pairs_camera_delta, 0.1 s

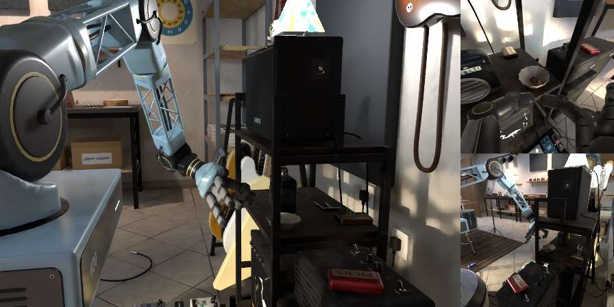R 54 141 1095, 81 49 -31, -43 16 -89, 9, tips 0 -17 158, 30 125 157, 0 15 160, -30 123 159. Camera 382, -1 -99 -17

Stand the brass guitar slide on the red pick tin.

position x=-27 y=-8 z=+19 rotation rx=-0.9 ry=-6.1 rz=-2.7 grip=-1 thumb thumb_x=+0 thumb_y=+0 thumb_z=+0 index index_x=+0 index_y=-1 index_z=+0 middle middle_x=+0 middle_y=+0 middle_z=+0 ring ring_x=+0 ring_y=+3 ring_z=-3
